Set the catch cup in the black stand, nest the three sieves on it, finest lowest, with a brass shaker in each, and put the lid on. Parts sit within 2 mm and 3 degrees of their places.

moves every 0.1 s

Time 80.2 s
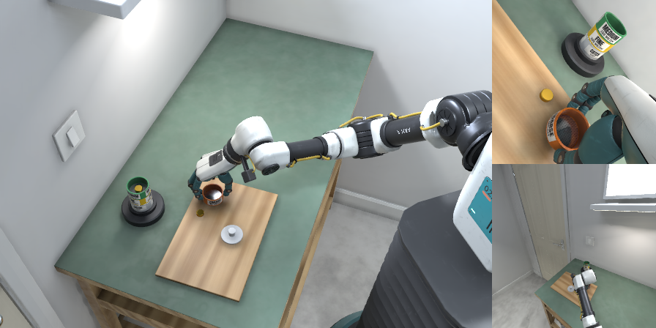C550 R482766452500600500400500494051t515513625i524579626m506579625r490541566l478539559e582737473

Rt500504500i500498500m500499500
Rt501509499i500495499m500496499r500500497l501500497
Rt501513498i499494499m500494499
hold
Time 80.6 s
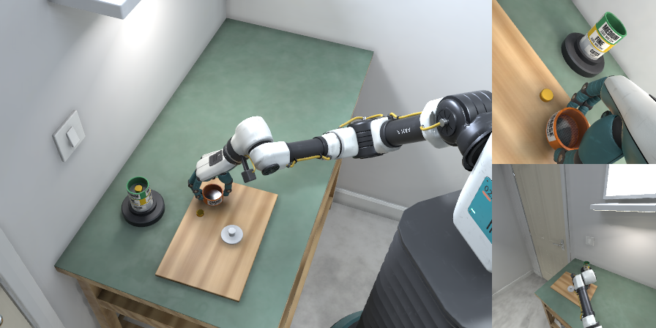C550 R482766452500600500400500494049t515514625i524578625m506578625r491541563l479539557e582737473

Rt501513498i499492499m500493499r499500497l501500498
Rl500500498
Rr500500497l500500498
R500494498r500501497l500500498
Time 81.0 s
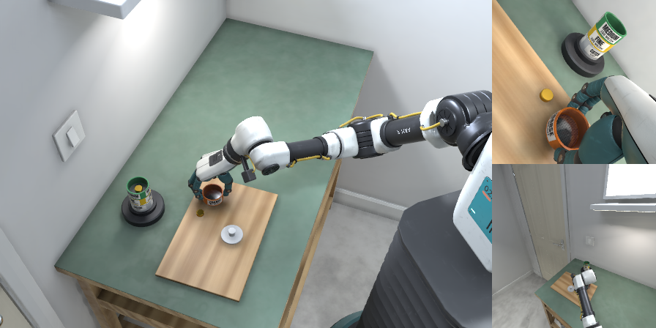C550 R482766452500600500400500494049t516514624i524578625m506578625r490540560l479540555e582738473

R500487498
R498476498r500501497l500501498
R497466498
R491458497
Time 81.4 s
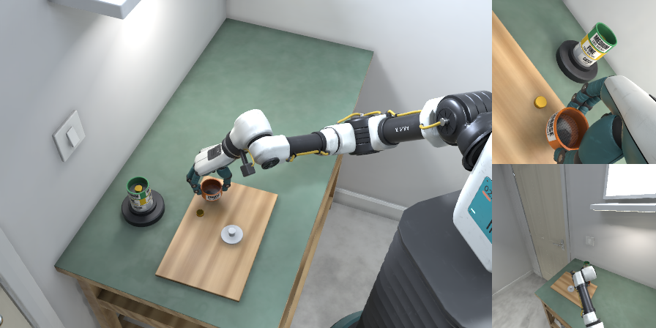C550 R481758451500600500400500494049t516514624i524578625m506578625r490541557l478540552e579735474

R482454496r500501499l500501499
R470460495
R459471494
R453481493
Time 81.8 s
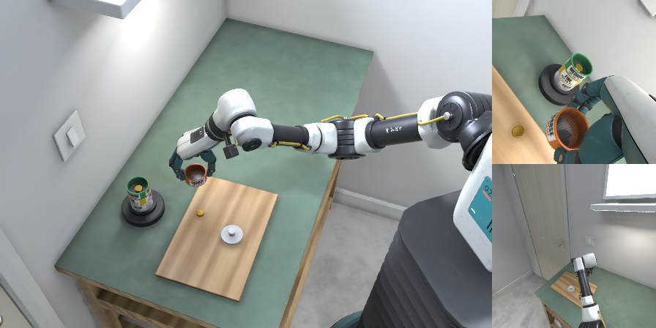C550 R470743450500600500400500494049t516514624i524578625m506578625r490542556l478541551e564732464

R451487493500500500500
R450489493
R450490492
R453491491
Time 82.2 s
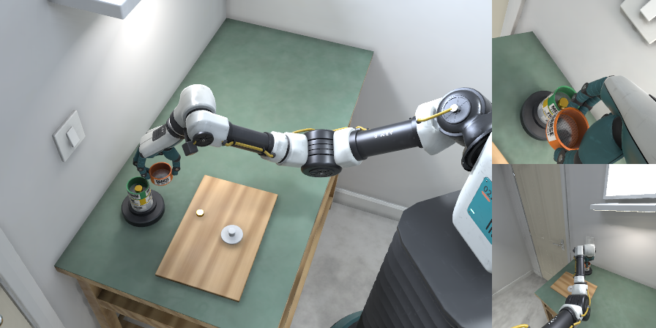C550 R449739447501600499400501494049t516514624i524578625m506578625r490542556l478541551e546722446

R458494492
R471500494
R487507497
R499510499
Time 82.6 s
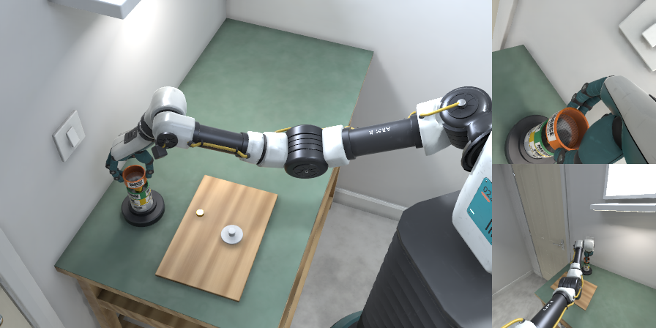C550 R436739444501600500400501494049t516514624i524578625m506578625r490542556l478541551e537709437

hold
hold
hold
hold
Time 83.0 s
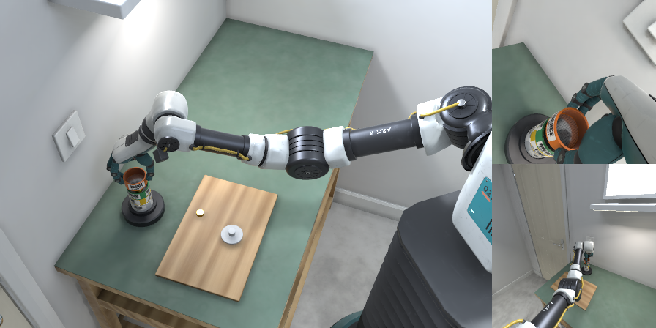C550 R437741444500600500400500494049t516514624i524578625m506578625r490542556l478541551e537711437

hold
hold
R503498500
hold
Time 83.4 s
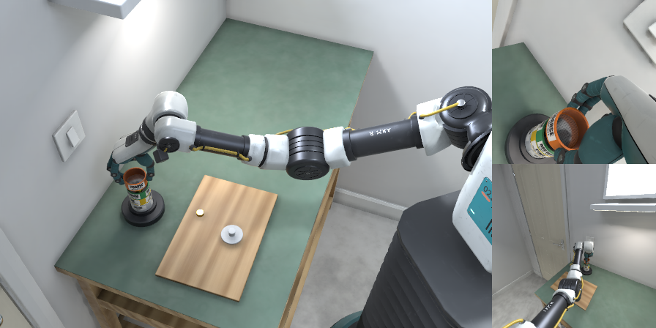C550 R437741444500600500400500494049t516514624i524578625m506578625r490542556l478541551e538711437

hold
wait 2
R502499500
R502501501
R503503501
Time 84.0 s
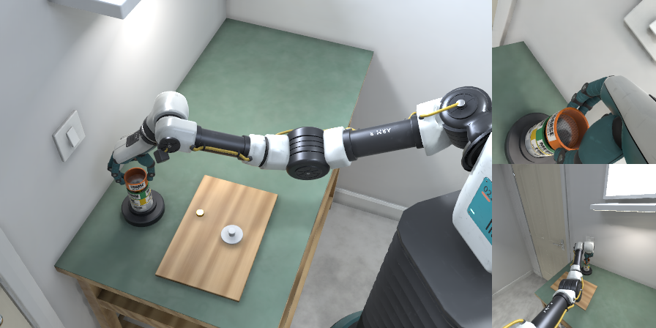C550 R437742445500600500400500494049t516514624i524578625m506578625r490542556l478541551e538712437

R503503500
R502504499
R502503499
R502502499
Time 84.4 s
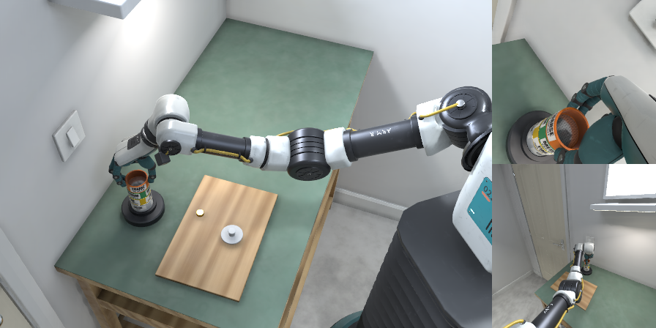C550 R437744445500600500400500494049t516514624i524578625m506578625r490542556l478541551e538713437

R502499499t500513498m500493498r499501499
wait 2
Rt500507500i500496500m500497500
Rt500501500i500501500m500500501r501500500
Rt500498500i500502500m500502500
Rt500496500i500504500m500504500
Rt500490500i500511500m500511500r500499502l500500501
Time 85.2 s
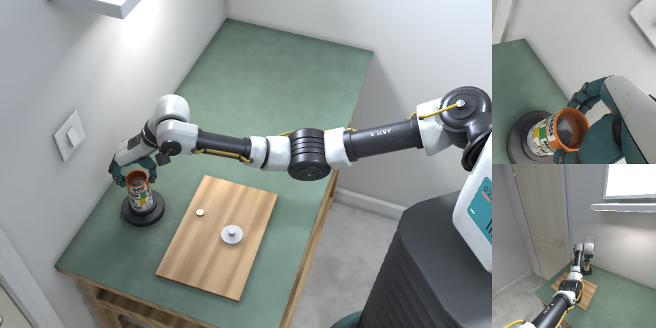C550 R437744445500600500400500494053t515512624i524580625m506580625r491543556l478541551e539713437

Rt500489500i500512500m500513500r500497503l500500503
Rt500493500i500508500m500509500r499498506l500499503
Rr499499504l501498505
Rr500500503l501498504
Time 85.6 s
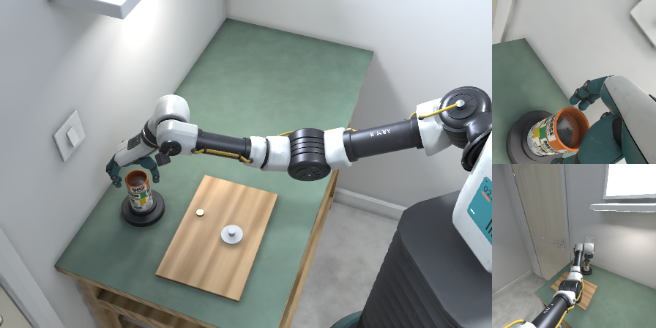C550 R437744445500600500400500494075t515502624i524591625m506591625r490540561l478540555e539713437

Rr500500502l500500503
R502494499r500500502l500500502
R503486499r500500502l500500502
R509478499r500500502
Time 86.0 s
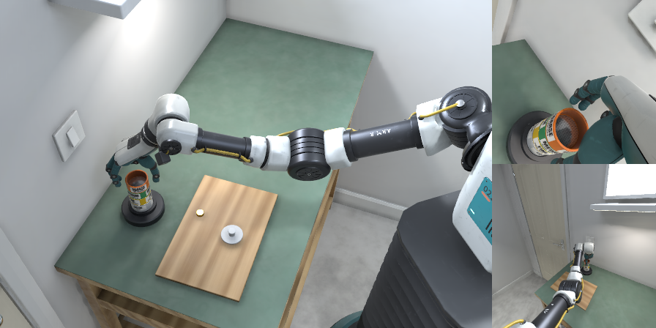C550 R438742445500600500400500494075t515502624i524591626m506592625r490540564l478539559e538713437

R521474498r500500502
R536480496
R547489494r500500501
R553498493
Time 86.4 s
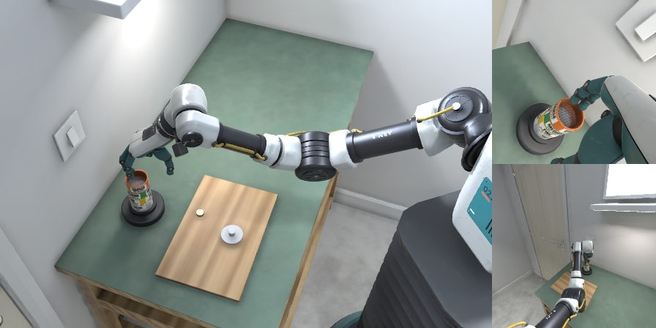C550 R449735444499600500400499495075t515502624i524591626m506592625r490540566l478539559e545722443

R555502492
R551509492
R546521493
R536535495
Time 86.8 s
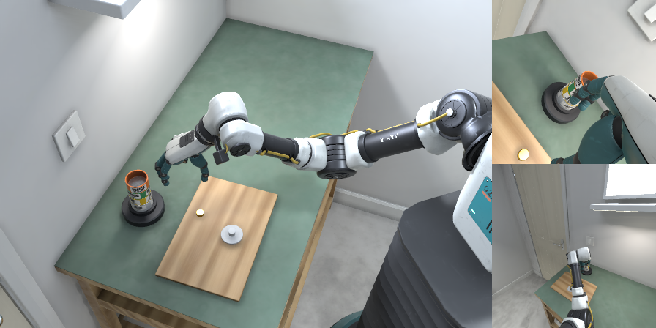C550 R470739441499600500400499494075t515502624i524591626m506592625r490540566l478539559e560734454

R521543498
R509545500
R503542500
R500534499
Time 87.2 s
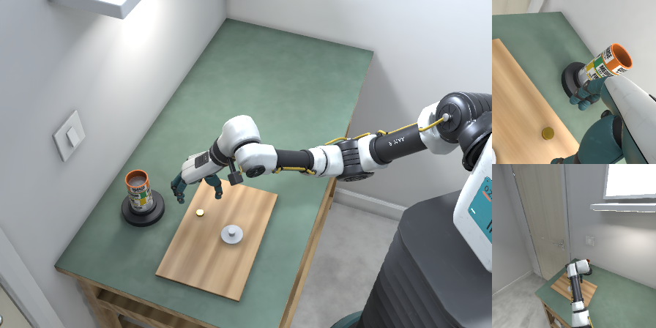C550 R475757441500600500400500494075t515502624i524591626m506592625r490540566l478539559e571741457

R499525499
R500515498
hold
hold
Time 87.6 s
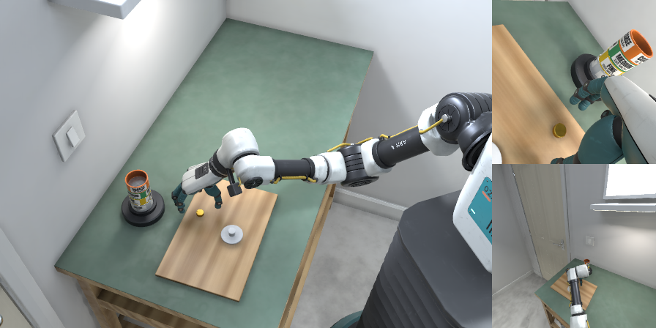C550 R475765440500600500400500494075t515502624i524591626m506592625r490540566l478539559e573743455

R501498500
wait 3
R500498499
hold
hold
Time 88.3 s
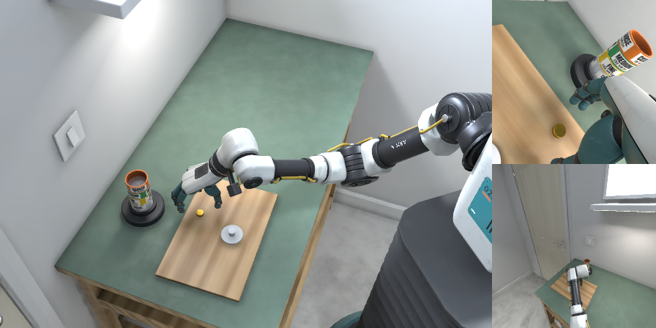C550 R474765440500600500400500494075t515502624i524591626m506592625r490540566l478539559e573743455

hold
Ri500501500m500499500
Rt500497500i498505500m499487497
Rt500492500i495510500m499465482
Rt500488499i494512499m499458463
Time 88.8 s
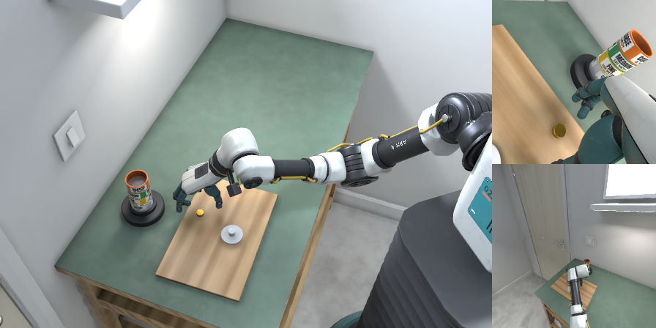C550 R474765440500600500400500494072t515496624i520600626m505565615r490540566l478539559e573743455

Rt500489499i494508498m501469455
hold
Rm501496490
Ri499502499m500499496
hold
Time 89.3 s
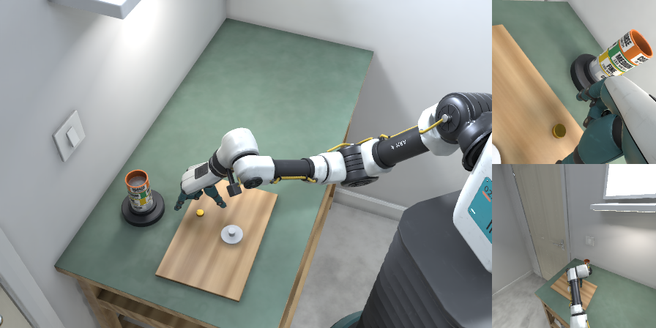C550 R474765440500600500400500494071t515488623i516604624m506543578r490540566l478539559e573743455

R501498499t499514502i499490501
R501498498t500516502i500488501
R501499498i500488499
Ri500490491
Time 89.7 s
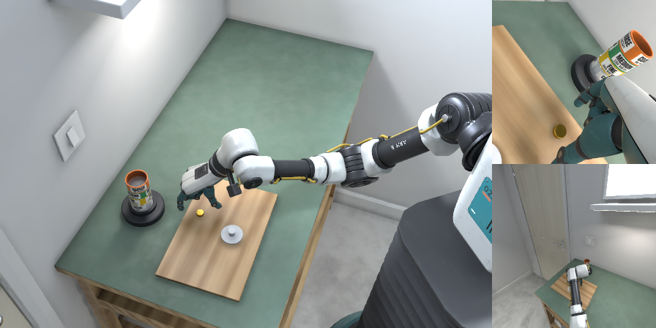C550 R474765440500600500400500494050t515502626i515591625m506544575r490540566l478539559e573743454

R501500498i500488483
R501500498t500499497i501490484
R501502498t500504493i501491491
R501505499t500509486i501491498
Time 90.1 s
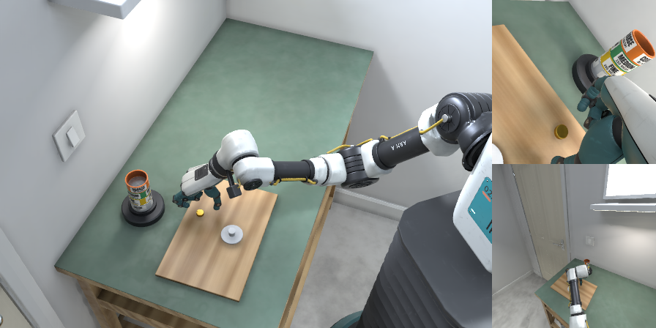C550 R474765440500600500400500494040t516505623i516576608m506544575r490540566l478539559e573743454

R501509499t500511484i500495500
R501513499t501510488i501496500
R501514499t501510494
R501512499t500502500i501497499m500500499
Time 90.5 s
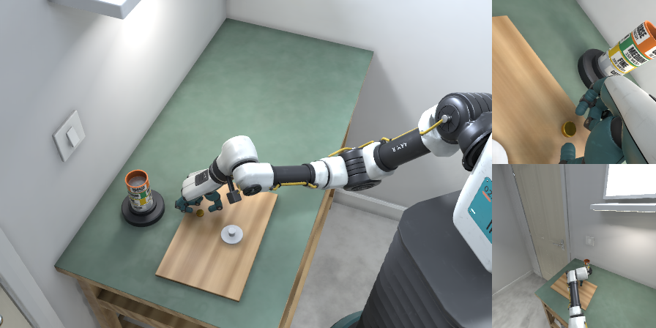C550 R474771440500600500400500494023t516519607i517570608m506544575r490540566l478539559e574744453

R501507499t500505499i501492497m500500497r500500498l501500498
Rt500502499i499500500m500500499r500500501l501500500
Rt500503499m500500501r500500501
Rr500500501
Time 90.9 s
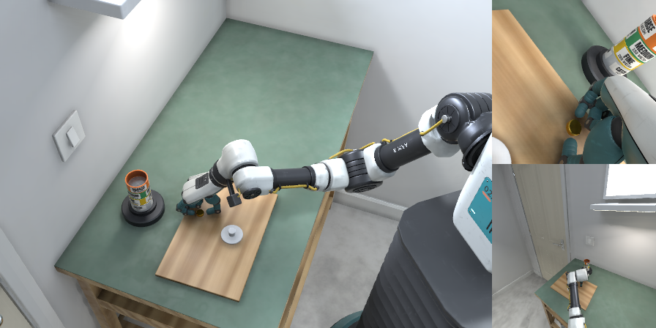C550 R474773440500600500400500494018t516523606i517568607m506544573r490540566l479539559e575745452

Rt501501500i500502500
Rt501504500i501495500
R500499500t501512500i501488500
R500500500i501488500
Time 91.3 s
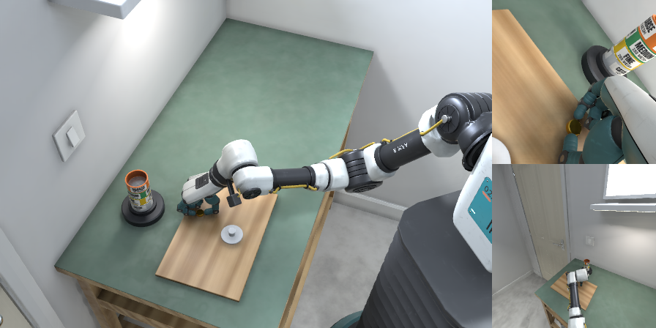C550 R474773440500600500400500494008t517530607i518562608m506544574r490540566l479539559e575745452

Rt500509500i500495500
Rt500496499i500499499
Rt500498497i501496497m500500498r500500498l500500499
Rt501501497i502493496m500500497r500500497l500500497
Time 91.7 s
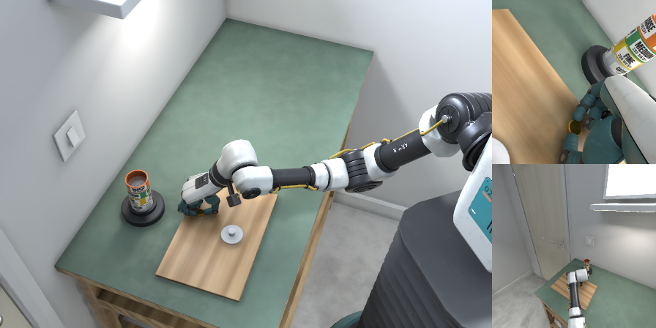C550 R474774440500600500400500494009t517528606i518560607m506544573r490540565l479539559e575745452

Ri501495497m500500497r500500497
Rt501506498i501495498m500500497r500500497l501500497
R502492499i500493498m500500497r500500497
R501484500t500504498i501493497m500500497r500500497l500500498
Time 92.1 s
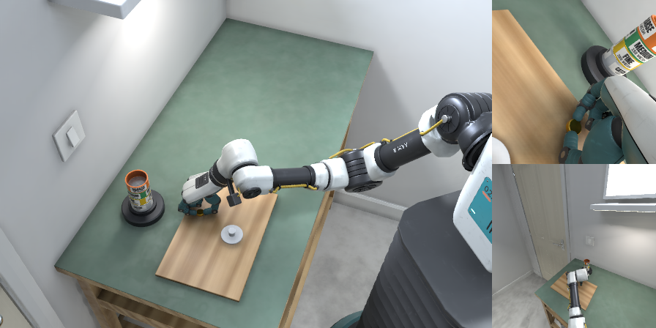C550 R474772440500600500400500494007t518531606i518561608m506544569r490540561l479539555e575745452

R501471500m500500497r500500497l500500498
R501461499m500500497l500500498
R499452499m500500497r500501497l500501498
R494448500
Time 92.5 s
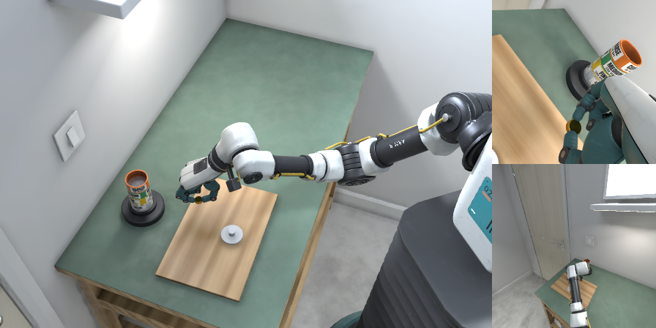C550 R474757440500600500400500494007t518531607i518561608m506544566r490540558l479540553e571742455

R483450502m500500497l500501498
R470457503
R459470505i501492496m500501498r500501499l500501499
R453480506
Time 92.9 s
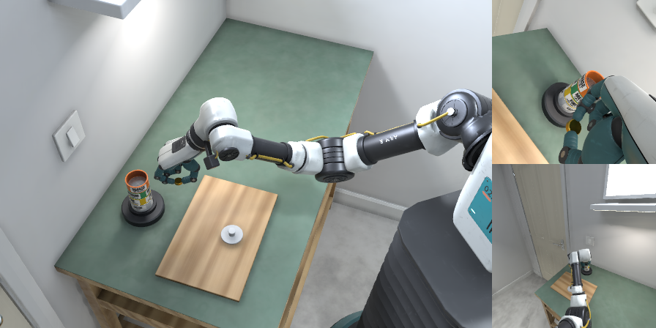C550 R460742442501600500400501494007t518531607i518561608m506544563r490541557l478541551e556732450

R451486508
R452488508r499501499
R456492506
R462497504
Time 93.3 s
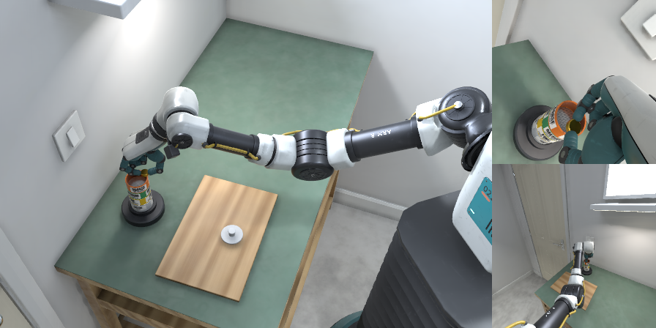C550 R441739445501600499400501494007t518531607i518561608m506545563r490542556l478542551e541717440

R477505501
R492510500
R500509500
hold
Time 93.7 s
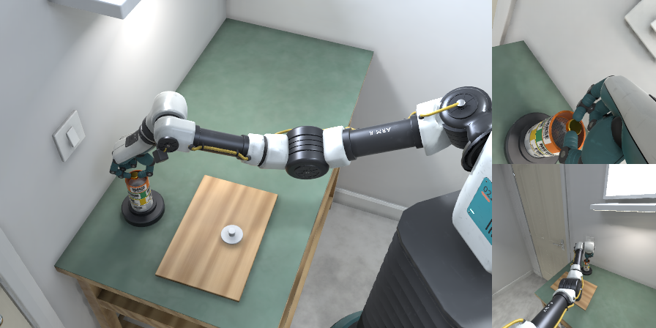C550 R436742445500600500400500494007t518531607i518561608m506545563r490542556l478542551e537711437

hold
hold
hold
R503499499t499505497i502490495m500500501r500501500
R505500499t500512494i503484491r500500501l500500501
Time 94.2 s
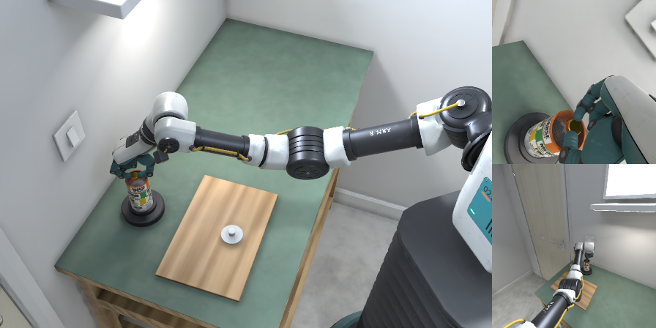C550 R437742445500600500400500494007t518531607i518561608m506545563r490543556l478542551e538711437

R505501500t501518489i505479486
R503501500t501519489
R502500500t502521488i502478485r500501499l500500499
R502499499m500500499
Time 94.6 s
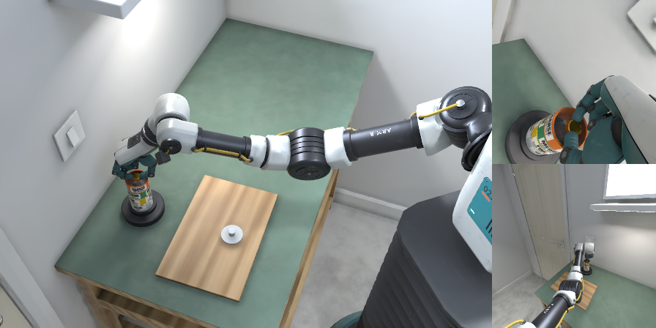C550 R437743445500600500400500494007t517531607i518560609m506545564r490543556l478542551e538713438

Rt502517490i504481488
Rt501513492i502485491m500501498r500501498l500501499
Rt501510494i502488493r500501499
hold
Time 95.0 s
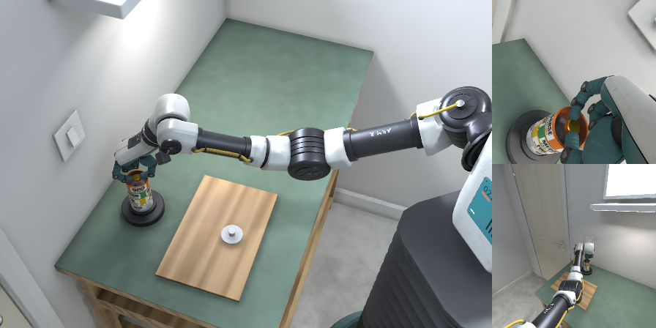C550 R437743445500600500400500494006t516531607i522560609m506546562r490544555l477543550e539713438

Ri498487493m500500501
R502497499
Rt502511494i500486492l501499501
Rr500499500
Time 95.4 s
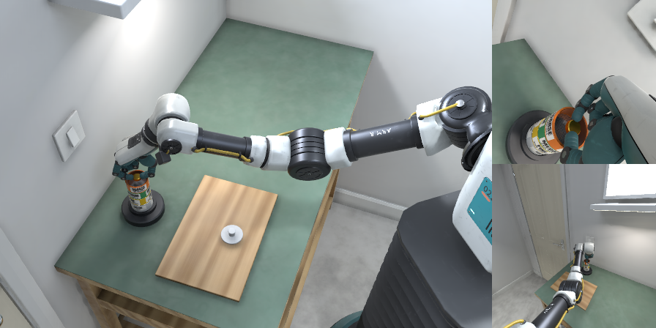C550 R438743445500600500400500494007t518531608i518560609m506545563r490544555l478542550e539713438

Rt502512493
Rt501513492i503485491
Rt501510494i503488493
Rt500505497i500494497
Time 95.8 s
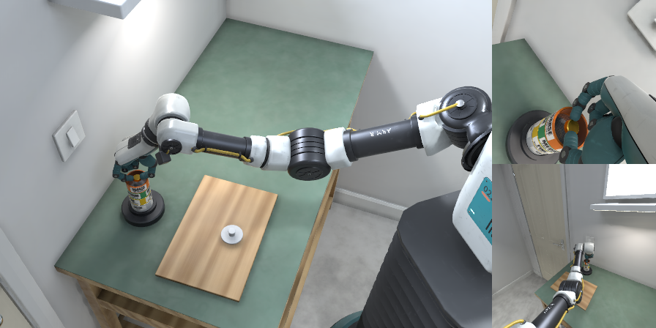C550 R438743445500600500400500494007t518531607i521560609m506545563r490543555l478542551e539713438

Rt501500500i497499499
Rt500498500i498502500
Rt500495500i499504500
Rt499492500i499510499m500499503r500499502l500499501
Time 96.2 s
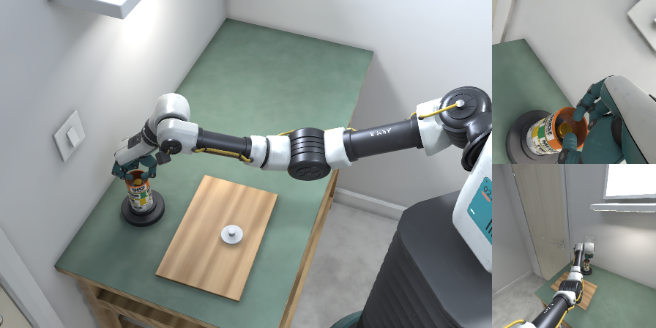C550 R438743445500600500400500494012t518527608i518563609m506545563r490543556l478542551e539713438

Rt499496499i499508499m500499506r500498506l501497503
Rt499499499i499504499r500499504l501498505
Rm500500506r500497504
R502494499i500499500m500500505r500499505l500500502
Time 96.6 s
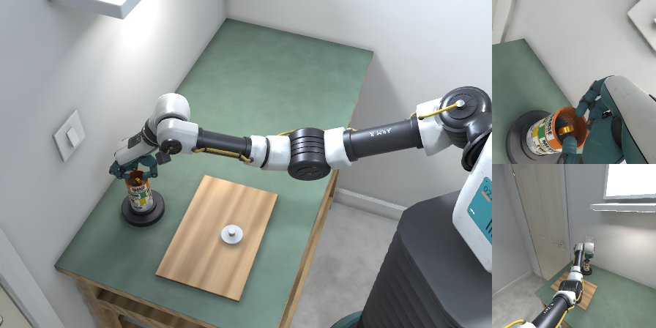C550 R438743445500600500400500494017t517525607i517569608m506544570r490540561l479539556e539713438

R502487499t500501500m500499505l500500502
R501482499r500501503
R501481499r500500502l500500502
R501486499r500500501
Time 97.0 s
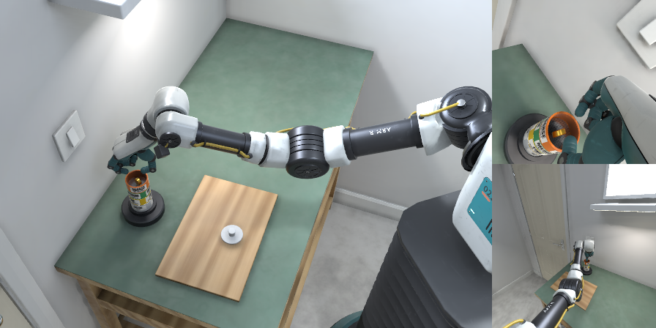C550 R437737445500600500400500494015t517525607i517568608m506543574r490540565l478539558e538711437

R501491499r500500501l500500502
hold
Rl501500501
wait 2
Rt513507502i500508503m500500506r500500501
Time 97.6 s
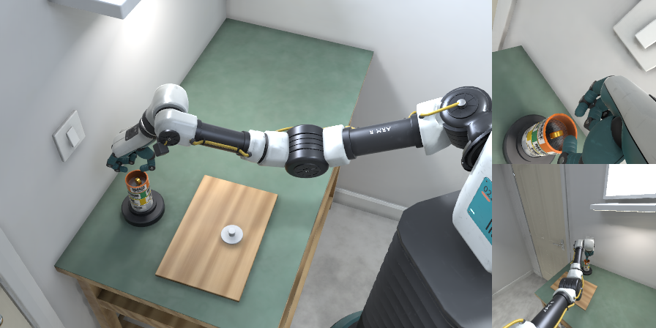C550 R437736445500600500400500494015t518526607i517568608m506543574r490540566l479539559e537710437

Rt536524500i500530510m498510531r499500517l500498505
Rt546542489i502555502m497553551r496527548l496507528
Rt535555475i506563485m498597529r492579546l487540544
Rt506556467i508539485m500597495r493598515l478575524
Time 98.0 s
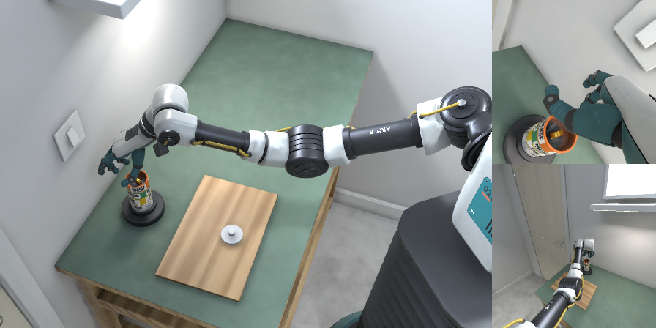C550 R437736445500600500400500494035t569574593i520632607m503616625r484590622l468558600e537710437

Rt490540474i508519486m502559476r496576483l482571500
Rt494518484i505504496m501511492r500524488l494540487
Rt494504499i503498502m500491507r501503497l500513492
Rt495493510i502489510m500450521r502472516l502498502
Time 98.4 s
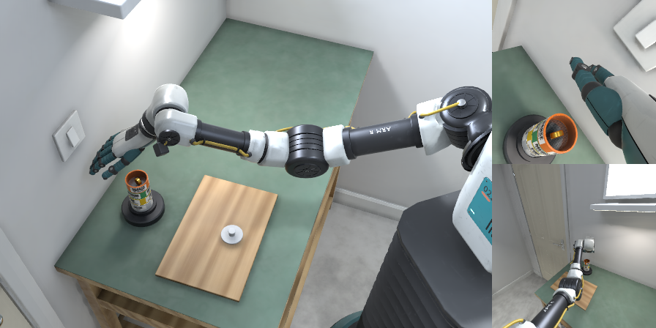C550 R437736445500600500400500494023t560602575i527639602m504641613r483635606l458617591e537710437

Rt488485518i502476518m501407497r505423507l508459514
Rt480480517i501474517m501408456r507404467l517424493
Rt479484510i501482511m500444442r505433441l517431463
Ri500491505r502478449l517466451
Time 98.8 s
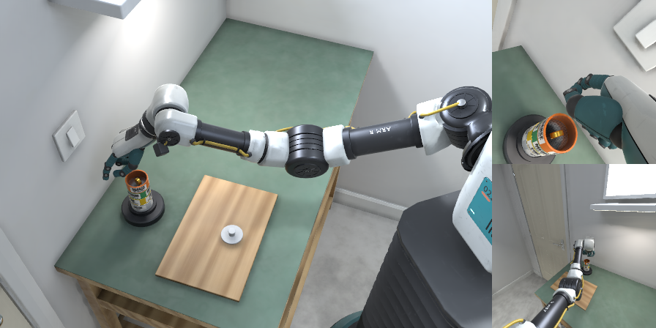C550 R437736445500600500400500494000t536582594i529612620m505540574r490536571l478539574e537710437

Rt494498499m500499487l506495470
Rt498497501m500500493l499500489
R503498500m500501495r500500498
R510498501l500500498
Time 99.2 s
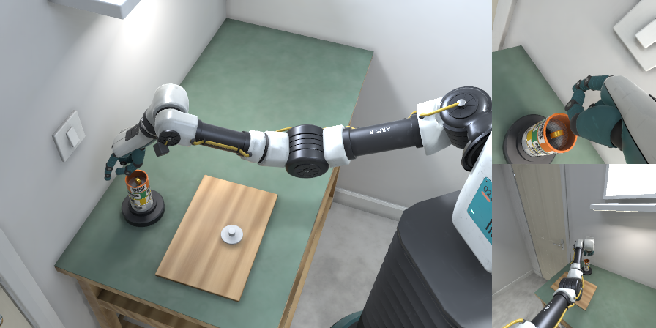C550 R438736445500600500400500494000t533579594i529610622m505540564r490537560l477537555e537710437

R519499503
R527498506
R532498509
R532500509
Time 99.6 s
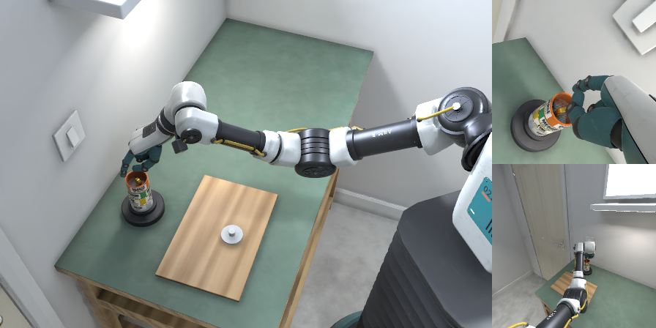C550 R448737448500600500400500494000t533578595i529610622m505540564r490537559l478537554e544719444

R530503507
R520507503
R510509500
R503506499
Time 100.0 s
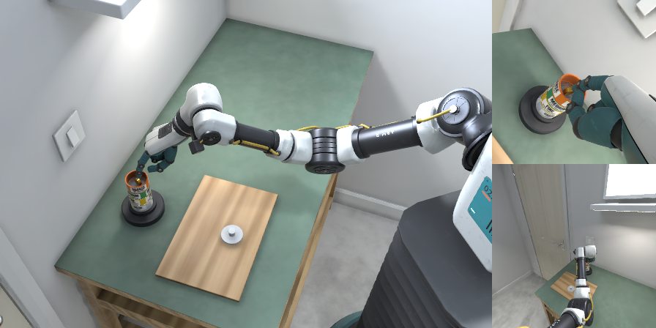C550 R455740449500600500400500494000t533578595i529610622m505540564r490537559l478537554e551726451

R501502499
hold
hold
hold
